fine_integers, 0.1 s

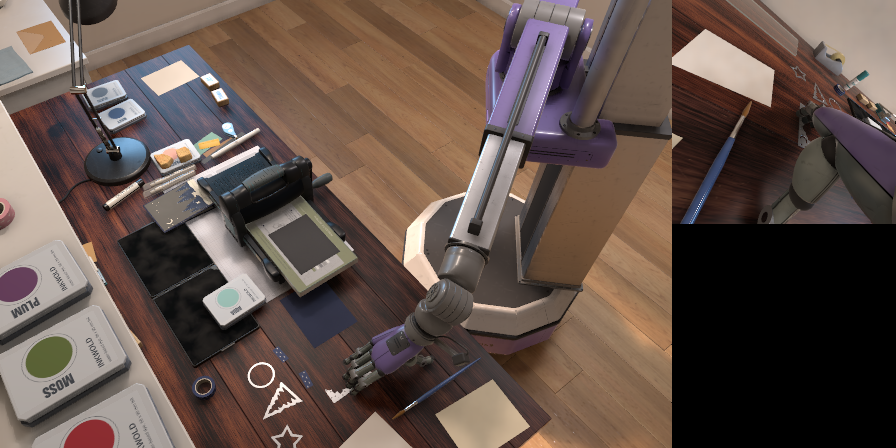R 313 744 -6, -2 -2 -100, 86 51 -3, 93, tips 15 -37 105, 21 131 99, 4 132 103, -13 132 99, -32 124 77. Camera 339 1228 1084, 10 -61 -78, -99 -16 -1
31309,74421,-553,-15549,-27178,383,9310,1520,-3713,10484,2140,13058,9863,412,13213,10254,-1274,13228,9917,-3233,12380,7686

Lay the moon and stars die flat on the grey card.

28936,72397,-651,-15519,-27148,518,9310,1546,-3718,10473,2129,13038,9936,407,12892,10437,-1265,13282,9937,-3230,12402,7678
